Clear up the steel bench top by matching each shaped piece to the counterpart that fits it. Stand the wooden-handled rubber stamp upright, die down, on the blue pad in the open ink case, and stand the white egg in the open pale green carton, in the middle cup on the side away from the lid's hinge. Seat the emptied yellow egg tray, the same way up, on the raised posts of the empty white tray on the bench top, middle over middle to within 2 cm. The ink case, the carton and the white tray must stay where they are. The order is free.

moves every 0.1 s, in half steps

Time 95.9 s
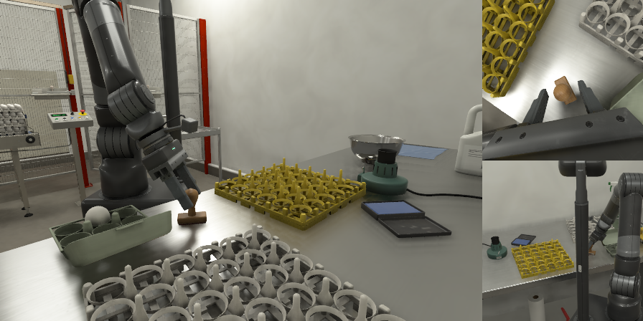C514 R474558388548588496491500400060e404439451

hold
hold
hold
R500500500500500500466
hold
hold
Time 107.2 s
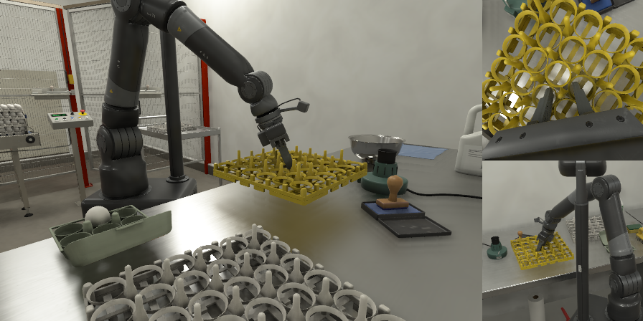C514 R534552428542591499497500400039e430443455

R496422490
R497446487
R495470486
R498484489
R499492493
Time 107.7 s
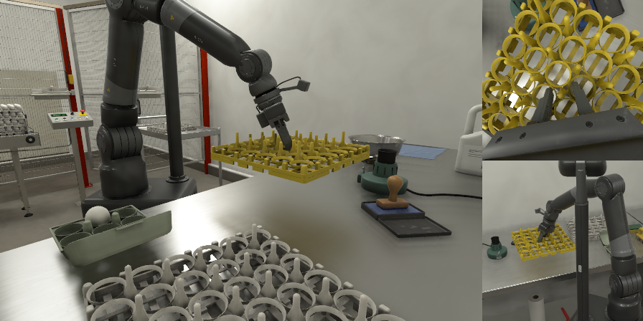C514 R533539425542591499497500400039e425441459

hold
R499498499
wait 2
R493494480
R486490454500502500500
R476488422
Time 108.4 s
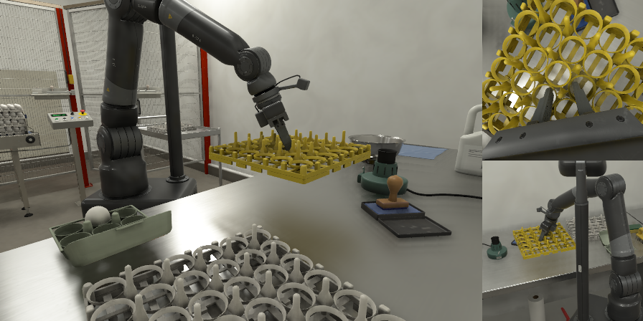C514 R532538422542591499496500400039e424441458

R470490406500504500500
R467492393500506500500
R467494393500508500500
R468496392500508500500
R467496393500506500500
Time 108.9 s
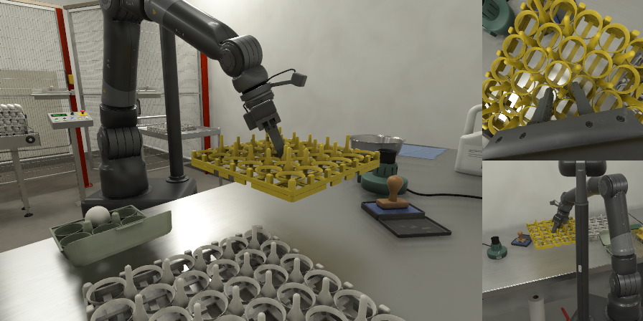C514 R524537395542591497491501400039e424443449

R467496393500506500500
R467498393500508500500
R468498392500508500500
R468500392500506500500
R465500392500506500500
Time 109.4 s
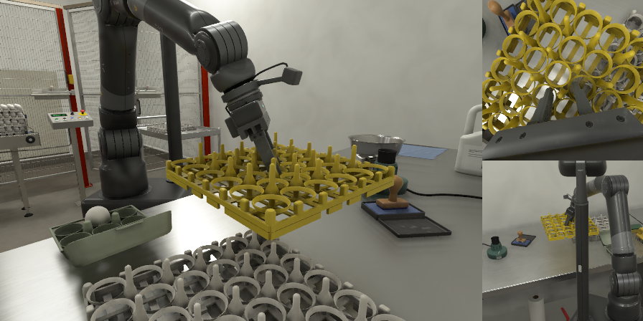C514 R515536367541591495486501401039e425448437

R467500393500508500500e499528442
R467498393499508501500
R467500393500506500500
R469502393499504499500
R465504392
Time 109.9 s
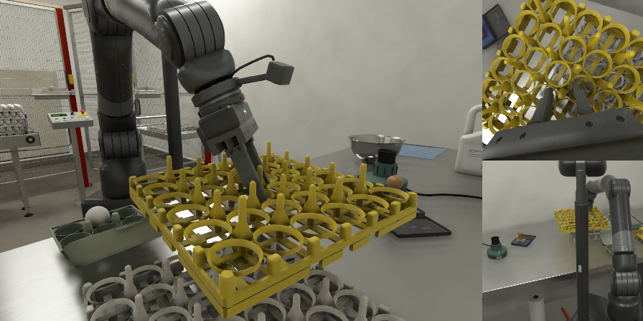C514 R507537340541591493481501402039e426457422

R469506399
R470506403
R479508425
R485506450
R492502473
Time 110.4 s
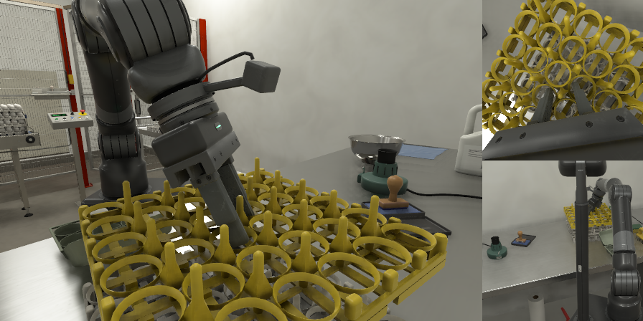C514 R500539319541591493481501402039e427468408

R494500484
hold
hold
hold
R497520497500502500500
R495538494
